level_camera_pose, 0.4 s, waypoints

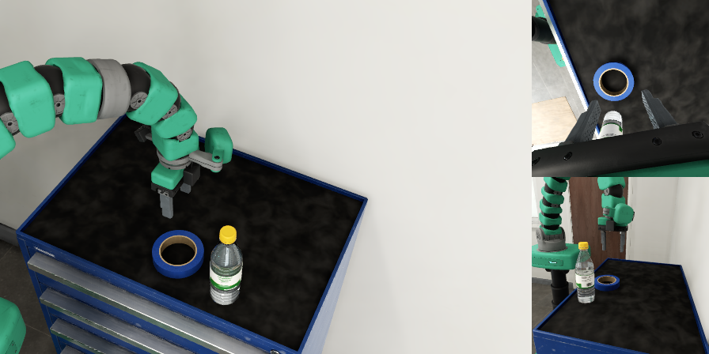R -104 1014 847, -1 100 -1, 40 1 92, 65. Camera 2141, 6 74 67, 100 -8 0
R474753462499600499540501592065

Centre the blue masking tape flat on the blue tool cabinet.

R480780465500600500540500592065
